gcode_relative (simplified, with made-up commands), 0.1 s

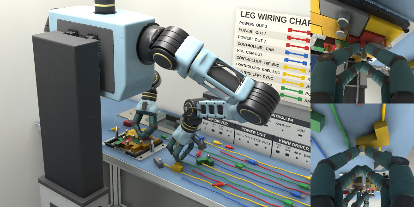R 275 -115 42, 4 38 -93, -99 11 0, 6, tips 19 -11 130, 19 11 130, -19 4 130, -19 -7 130. L 299 70 54, -45 -16 -88, 36 -93 -1, 5, tips 18 11 130, 19 -10 130, -19 -5 130, -19 5 130. Base. Camera -854 -944 787, 72 59 -37, 64 -77 1

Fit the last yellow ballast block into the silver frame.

T1 G91 G1 X0.0 Y0.0 Z0.0 A0.0 B0.0 C0.0 S0.0
T2 G91 G1 X0.0 Y0.0 Z0.0 A0.0 B0.0 C0.0 S0.0
